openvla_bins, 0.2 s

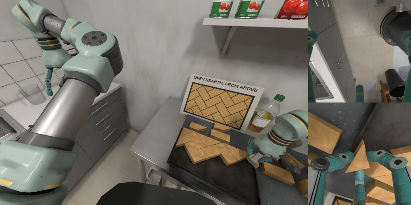R 457 254 504, 0 78 63, -88 -30 37, 24, tips 0 -19 147, 18 11 147, -17 10 146. L -364 -79 489, 0 78 63, 99 9 -11, 142, tips 0 82 147, 71 -41 147, -71 -41 147. Base. Camera 624, 0 -78 -63

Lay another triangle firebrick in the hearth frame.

129 129 130 128 128 128 17 128 128 128 128 128 128 128 128 128 128 128 128 128 128 128 255 128 128 128 128 128 128 128 128 128 128 128 128
